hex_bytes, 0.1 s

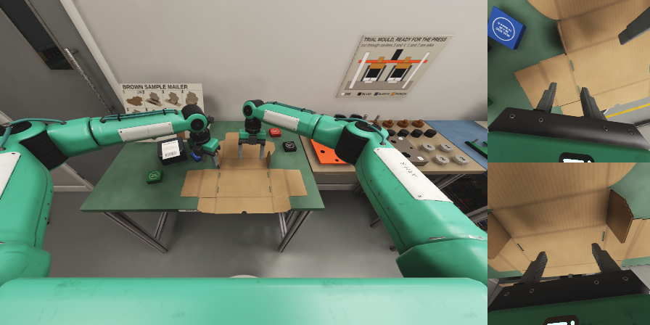R 31 532 509, -5 94 -34, 100 5 1, 83. L -138 500 451, 10 100 1, 89 -8 -44, 44. Base. Head 0 48. Camera 616, 0 75 67, 100 0 0

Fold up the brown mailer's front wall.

7F17CB8D27C677481816578186B80981E7F38E78F8800800800800800
